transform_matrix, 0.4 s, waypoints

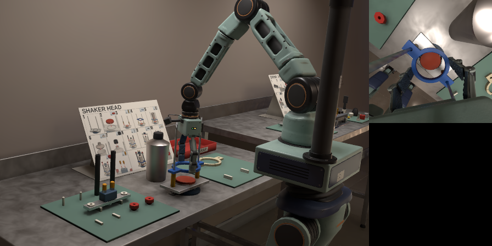R 479 -13 93, 0 0 -100, 86 -51 0, 106. Base. Camera -506 1276 619, 60 -77 -22, -78 -63 7
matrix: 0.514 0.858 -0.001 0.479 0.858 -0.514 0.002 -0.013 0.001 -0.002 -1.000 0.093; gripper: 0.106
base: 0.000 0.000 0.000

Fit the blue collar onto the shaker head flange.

matrix: 0.515 0.857 -0.001 0.478 0.857 -0.515 0.001 -0.013 0.001 -0.001 -1.000 0.094; gripper: 0.124
